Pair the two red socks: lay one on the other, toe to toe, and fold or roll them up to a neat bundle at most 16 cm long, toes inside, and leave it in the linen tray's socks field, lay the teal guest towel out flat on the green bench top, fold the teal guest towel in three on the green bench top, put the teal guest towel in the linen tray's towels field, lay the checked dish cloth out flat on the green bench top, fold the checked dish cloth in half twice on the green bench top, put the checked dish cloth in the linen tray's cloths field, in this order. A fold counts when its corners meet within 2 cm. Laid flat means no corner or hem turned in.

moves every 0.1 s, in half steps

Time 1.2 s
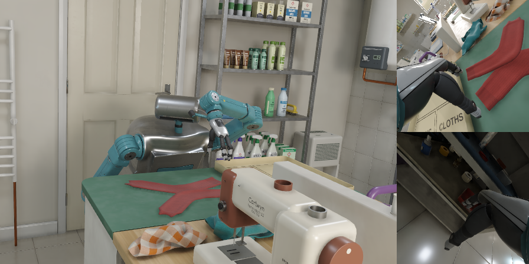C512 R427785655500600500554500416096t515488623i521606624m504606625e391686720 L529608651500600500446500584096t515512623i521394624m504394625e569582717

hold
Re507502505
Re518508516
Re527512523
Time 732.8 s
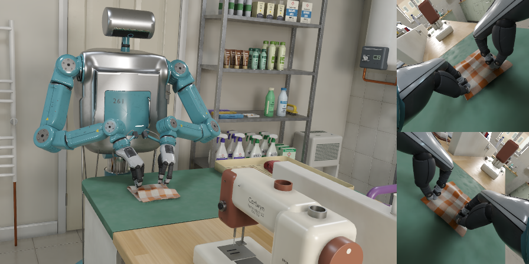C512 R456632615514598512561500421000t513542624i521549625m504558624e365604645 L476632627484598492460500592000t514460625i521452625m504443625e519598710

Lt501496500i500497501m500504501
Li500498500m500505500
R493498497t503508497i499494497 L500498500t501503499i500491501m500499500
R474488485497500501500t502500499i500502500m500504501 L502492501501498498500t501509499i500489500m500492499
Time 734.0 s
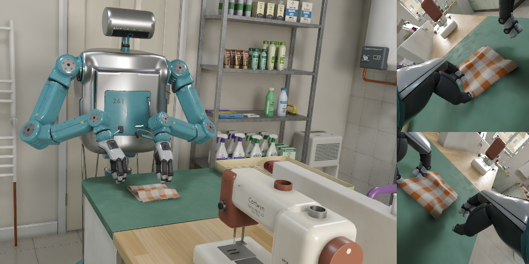C512 R438625606506600504558500419032t515523625i521570625m504570625e354600641 L477630626497600498451500587032t515477624i521430625m504430625e514598703

R483496490497506505500 L497502496504492491500
R492498494 L498500499503496495500
hold
R500500500 L500500500
hold
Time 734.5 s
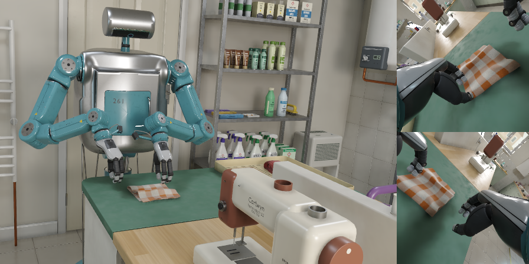C512 R436624605505600503556500417032t515523625i521570625m504570625e353599640 L476630626500600500449500586032t515477624i521430625m504430625e512598701

L500502500
L498508499
L496516498
L494520499
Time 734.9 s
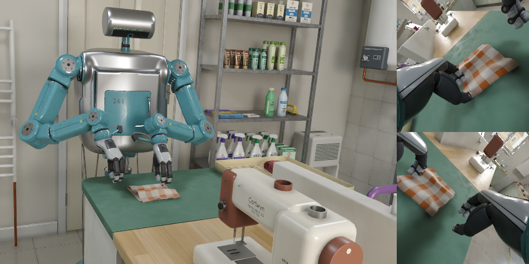C512 R436624605505600503556500417032t515523625i521570625m504570625e353599640 L476632626500600500449500586032t515477624i521430625m504430625e512599701

L494518499
L496510500
L498504499501500503500
hold
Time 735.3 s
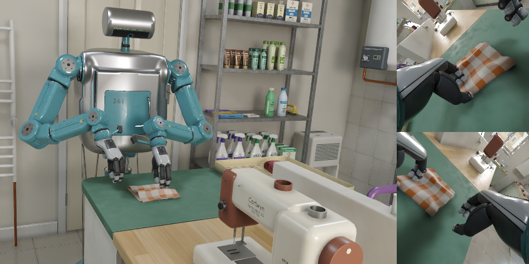C512 R436624605505600503556500417032t515523625i521570625m504570625e353599640 L475634626499600500449499586032t515477624i521430625m504430625e511600701

L500500500500500500500
hold
L500504500
L500506500
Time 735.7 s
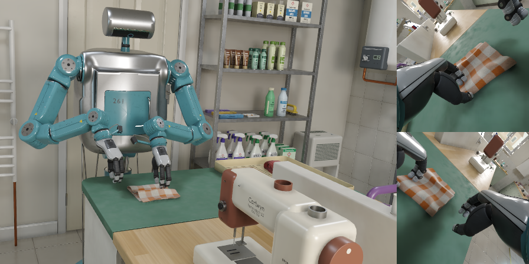C512 R436624605505600503556500417032t515523625i521570625m504570625e353599640 L475634626500600500449500586032t515477624i521430625m504430625e511600701

L500508500
L500508500
L500510500
hold
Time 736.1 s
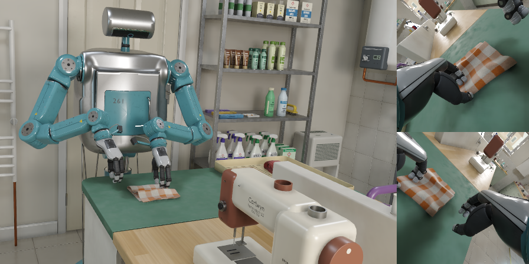C512 R436624605505600503556500417032t515523625i521570625m504570625e353599640 L475635626500600499449501586031t515477624i521431625m504431625e511600702

Lm500499501
hold
Li500498501
Lm500498501
hold
Lm500498501
Lt500496500i500503500m500503500
Lt500495500i500504500m500504500
Li500504500m500504500
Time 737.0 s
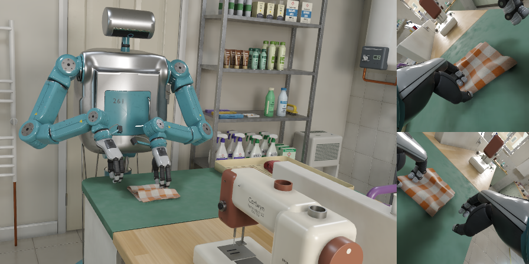C512 R436624605505600503556500417032t515523625i521570625m504570625e353599641 L475635625500600499449501586026t515474624i521433625m504433625e511600702

Lt500496500i500504500m500504500
Lt500496500i500505500m500505500
Lt500495500
L500508504t500495500i500506500m500505500
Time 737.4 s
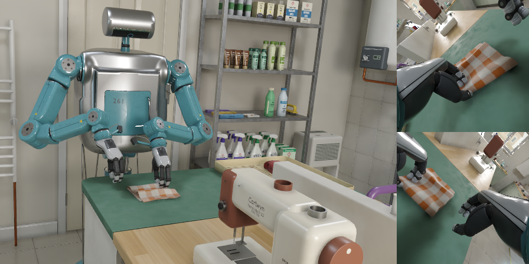C512 R436624605505600503556500417032t515523625i521570625m504570625e353599640 L475635625500600499449501586021t515472625i521435626m504436625e511600702

Lt500494500i500501500m500505500
Lt500493499m500505500
Lt500493499m500505500
Lt500497499m500506500
Lt500496499i500503499m500501499
